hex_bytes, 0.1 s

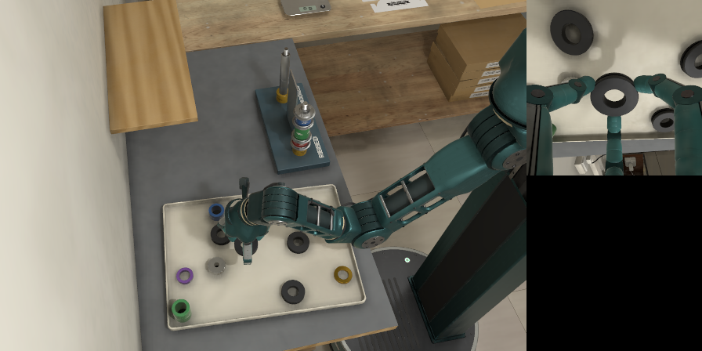R -23 1045 517, -2 100 1, 90 2 -44, 51, tips 0 -33 152, 29 17 152, -29 17 152. Base. Camera 1124, 1 83 56, 100 -2 0

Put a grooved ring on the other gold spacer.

9117947A083F80A897C18800800800800800800800800800800800800
